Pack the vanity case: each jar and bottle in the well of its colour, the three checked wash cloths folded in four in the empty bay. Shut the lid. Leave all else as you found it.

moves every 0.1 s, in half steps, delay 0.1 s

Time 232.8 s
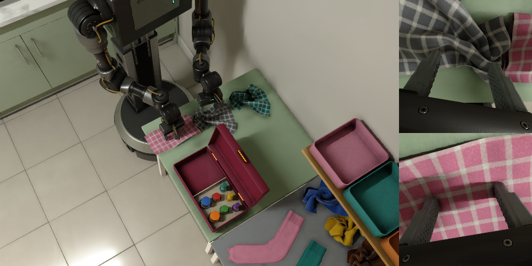C567 R487939434503600495416500446070e422879475 L530923460500599486406495465060e521878541

hold
hold
R500504500500500500494
hold
R500504500500500500497
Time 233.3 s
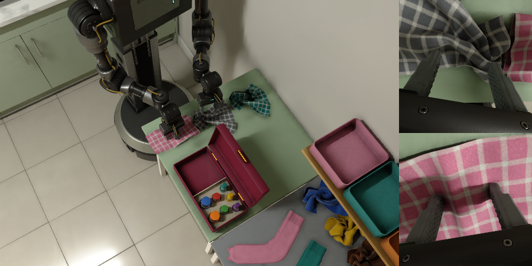C567 R487939433503600495416500446059e422879475 L530923460500599486406495465060e521878541

hold
R498504499500500500496
hold
hold
hold
R500504500500500500494
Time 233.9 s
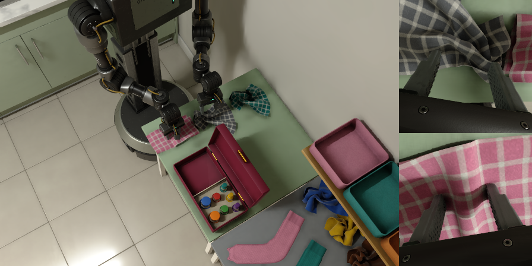C567 R487939433503600496416500446052e422879475 L530923460500599486406495465060e521878541

hold
hold
hold
R499504502500500500494
hold
hold
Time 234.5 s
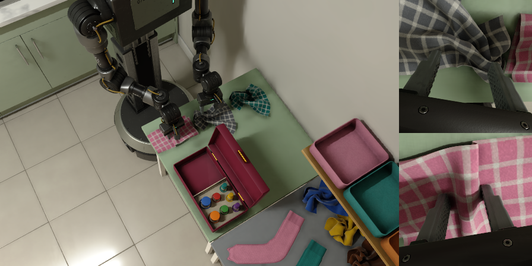C567 R487939433503600495416500446041e422879475 L530923460500599486406495465060e521878541

hold
R500506500500500500494
hold
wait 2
R497504501500500500494
hold
